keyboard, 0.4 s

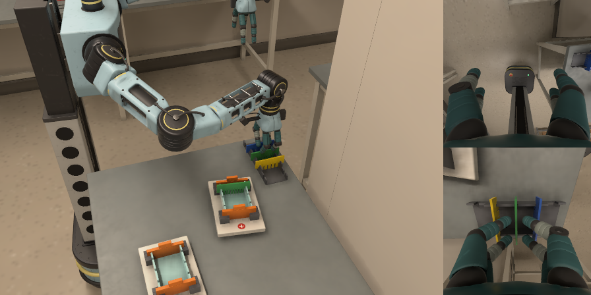R 141 851 1005, 0 100 0, -31 0 95, 17, tips 19 -16 131, 19 16 131, -19 16 131, -19 -16 131. L 79 649 1379, 0 100 0, 22 0 -98, 112, tips 19 66 131, 19 -66 131, -19 -66 131, -19 66 131. Base. Camera 921, 0 65 76, 100 0 0

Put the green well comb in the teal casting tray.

R> f1 thumb 0 1 0
